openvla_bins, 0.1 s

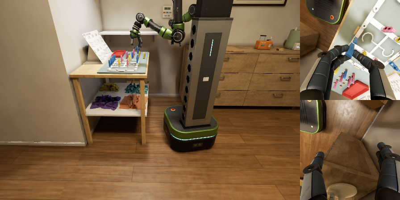R 307 -659 1880, 6 86 51, -50 -41 76, 126, tips 0 -75 146, 12 74 147, -12 74 147. L -112 -460 1407, 12 85 51, -90 32 -31, 1, tips 0 12 144, 12 -10 147, -12 -3 144. Base. Camera 1188, 0 -88 -48

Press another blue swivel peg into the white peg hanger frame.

128 128 128 128 128 128 255 128 128 128 128 128 128 128 128 128 126 141 122 128 127 127 0 128 128 128 128 128 128 128 128 128 128 128 128
